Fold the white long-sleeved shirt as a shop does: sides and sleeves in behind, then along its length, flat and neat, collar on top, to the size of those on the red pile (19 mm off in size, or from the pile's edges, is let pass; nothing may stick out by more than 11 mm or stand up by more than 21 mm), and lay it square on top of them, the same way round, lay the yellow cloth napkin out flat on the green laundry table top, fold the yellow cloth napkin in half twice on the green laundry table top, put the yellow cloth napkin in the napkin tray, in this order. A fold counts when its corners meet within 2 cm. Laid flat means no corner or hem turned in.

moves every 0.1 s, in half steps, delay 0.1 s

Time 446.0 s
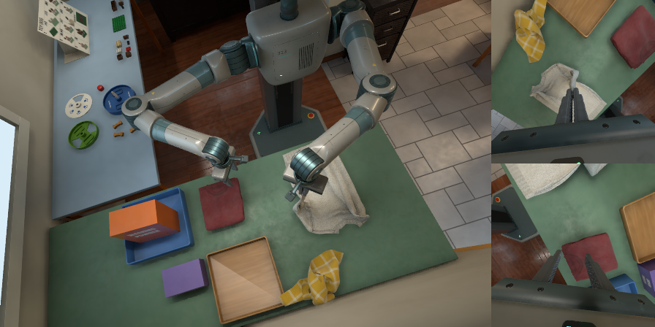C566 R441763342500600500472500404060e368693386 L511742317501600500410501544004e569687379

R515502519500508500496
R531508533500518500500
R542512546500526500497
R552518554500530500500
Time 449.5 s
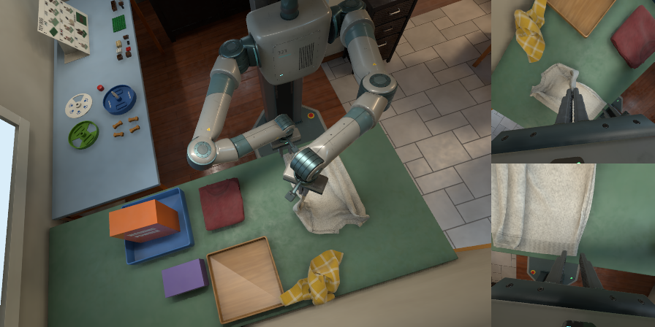C566 R497802382500600500405500470032e425709347 L511742317501600500410501544004e568687379

R502536504
R500528502498502500500
R500518504
hold
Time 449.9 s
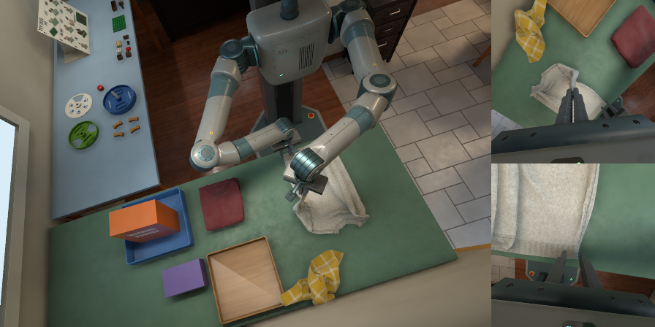C566 R497808383500600500405500470032e425714347 L511742317501600500410501544004e568687379

R502502502
hold
hold
hold
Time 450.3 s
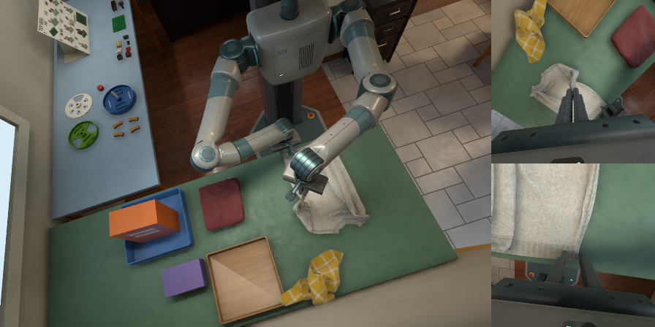C566 R497809383500600500404500470032e426716347 L511742317501600500410501544004e568687379

hold
R502502502
R502504502
R502506502
R502506502
R500508502
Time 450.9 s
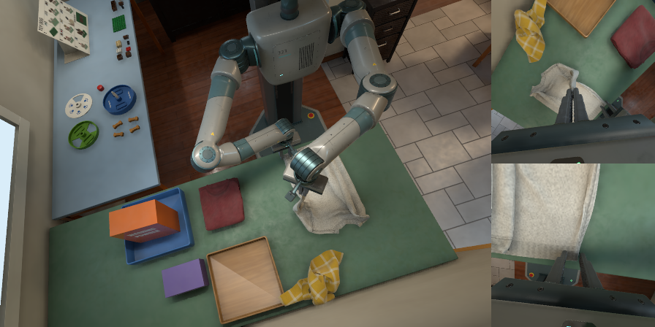C566 R497810383500600500404500471032e426716347 L511742317501600500410501544004e568687379

R500508502
R500508502
R502506502
hold
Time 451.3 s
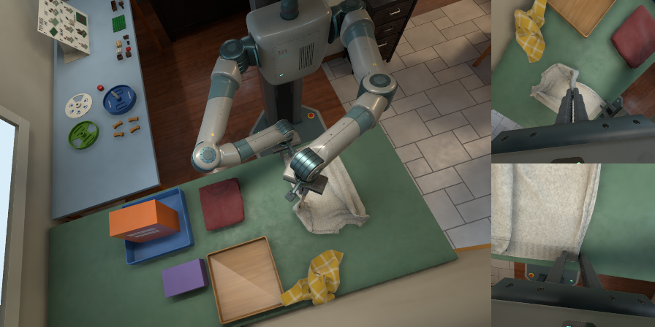C566 R497812383500600500404500470032e426717348 L511742317501600500410501544004e568687379

R500498502
hold
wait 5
R502502502
R502502502500500502495
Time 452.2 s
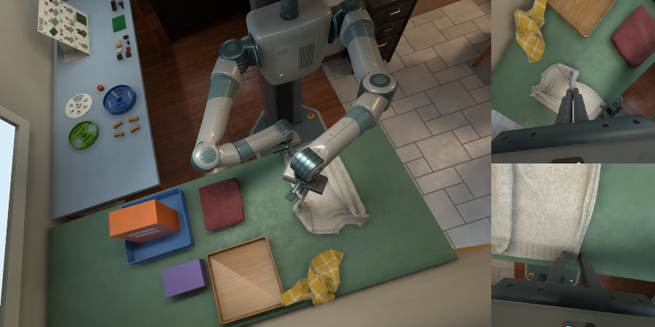C566 R497812383500600500404500470032e425717348 L511742317501600500410501544004e568687379

R502502502
R502502502500500502493
hold
R504504502500500500496
